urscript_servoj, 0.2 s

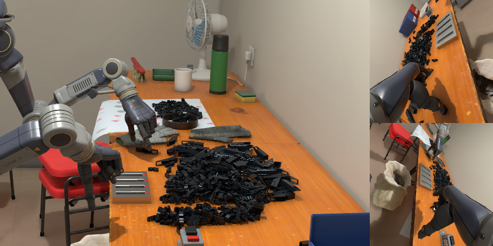R joints 88 41 -60 105 81 -94 -68, 405 -319 843, 26 3 -97, 41 90 14, 72, tips 15 -12 123, 16 105 124, 6 43 74, -9 40 67, -21 39 59. L joints 32 31 -35 97 42 -89 -52, 516 160 800, 20 10 -97, -45 89 0, 59, tips 15 4 125, 15 -96 125, 6 -43 74, -10 -40 66, -21 -39 59. Torso joints 479. Base. Camera 413 -1566 1377, 13 95 -28, 99 -12 4
servoj([1.5397, 0.7088, -1.0489, 1.8354, 1.4212, -1.6378, -1.1843]) # right
rq_move(65) # right
set_thumb([0.015, -0.012, 0.123]) # right
set_index([0.016, 0.105, 0.124]) # right
set_middle([0.006, 0.043, 0.074]) # right
set_ring([-0.009, 0.040, 0.067]) # right
set_little([-0.021, 0.039, 0.059]) # right
servoj([0.5600, 0.5406, -0.6069, 1.6878, 0.7400, -1.5506, -0.9111]) # left
rq_move(99) # left
set_thumb([0.015, 0.004, 0.125]) # left
set_index([0.015, -0.096, 0.125]) # left
set_middle([0.006, -0.043, 0.074]) # left
set_ring([-0.010, -0.040, 0.066]) # left
set_little([-0.021, -0.039, 0.059]) # left
set_torso([0.479])
set_base([0.000, 0.000, 0.0000])

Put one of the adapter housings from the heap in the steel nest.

rq_move(64) # right
set_index([0.016, 0.106, 0.124]) # right
servoj([0.5566, 0.4695, -0.6167, 1.7623, 0.5097, -1.4600, -0.7336]) # left
set_thumb([0.015, 0.003, 0.124]) # left
set_index([0.015, -0.097, 0.125]) # left
set_base([0.000, 0.000, 0.0002])
